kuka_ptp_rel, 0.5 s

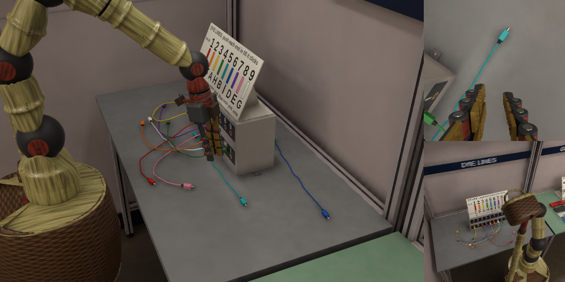R joints 11 -8 32 107 -7 40 47, 499 -110 991, 13 -11 -99, -80 -60 -4, 24. Torso joints 169. Base. Camera 83 -1185 1737, 31 80 -52, 93 -38 -3

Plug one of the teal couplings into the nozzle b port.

PTP_REL {A1 6.47, A2 8.36, A3 0.79, A4 -8.18, A5 -3.33, A6 1.54, A7 26.59}
